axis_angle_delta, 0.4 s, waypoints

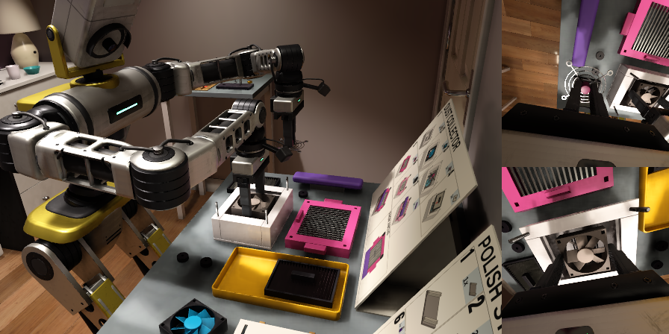R 380 51 866, 0 0 -100, 2 -100 0, 79. L 410 243 943, 0 0 -100, 1 -100 0, 16. Base. Camera 710 -734 1351, -35 83 -43, 93 36 -6

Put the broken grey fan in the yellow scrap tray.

right position: 0.1 -0.6 7.5; rotation: -0.60 0.39 -0.69 0.4; gripper: 7.4
left position: 0.0 0.0 0.0; gripper: 1.1
base: 0.0 0.0 0.0
